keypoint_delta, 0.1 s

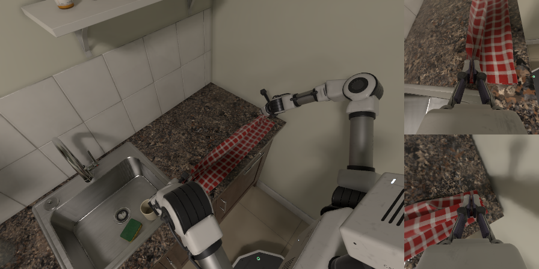R 317 818 853, -7 77 63, 89 -23 39, 4. L -93 844 455, 38 55 75, 72 33 -61, 4. Camera 1835, -3 76 64, 100 3 0

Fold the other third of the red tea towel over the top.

R481484527486504492494503498 L482486522502508492493510497
